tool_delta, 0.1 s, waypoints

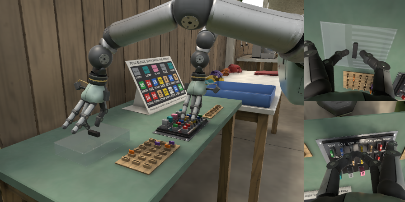R 184 315 949, -6 99 -10, -52 -12 -84, 0, tips 0 -4 143, 23 87 142, 0 7 146, -23 78 145. L -208 283 759, -19 98 2, 52 8 85, 26, tips 0 23 144, 23 -99 133, 0 -21 146, -23 -101 131. Base. Camera 373, 0 26 97, 100 1 0

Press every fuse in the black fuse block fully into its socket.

R500522503500500500500t500521488i500503498m500466477r500501500 L500499499500500500501t500500500i500496496m500500500r500497497 B500500500
